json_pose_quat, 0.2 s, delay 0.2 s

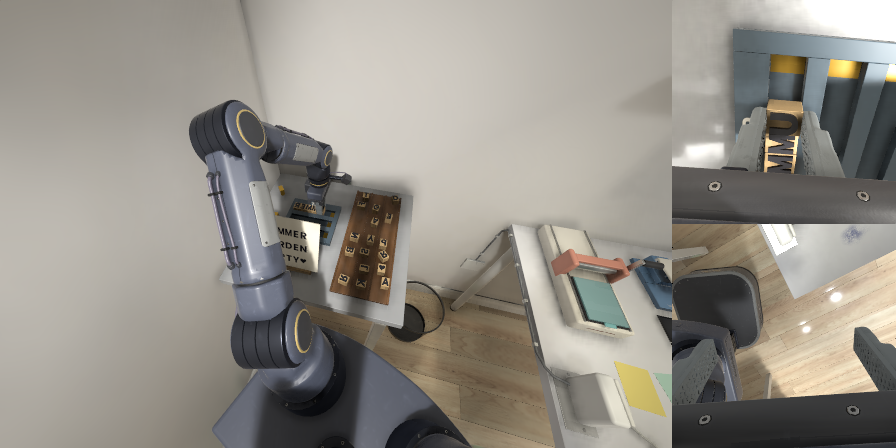R 296 -419 1235, 0 0 -100, 0 -100 0, 110. L 466 425 842, 0 0 -100, -93 -37 0, 27. Base. Head 36 52. Camera 33 45 1483, 50 36 -79, 59 -81 0
{"right": {"position": [0.296, -0.419, 1.235], "rotation": [0.000, -1.000, 0.000, 0.001], "gripper": 0.110}, "left": {"position": [0.466, 0.425, 0.842], "rotation": [0.001, 0.828, -0.561, 0.000], "gripper": 0.027}, "base": [0.000, 0.000, 0.000], "head": [0.630, 0.907]}

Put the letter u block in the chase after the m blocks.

{"right": {"rotation": [0.001, -1.000, 0.000, 0.001]}, "left": {"position": [0.464, 0.429, 0.835], "gripper": 0.022}, "head": [0.628, 0.907]}
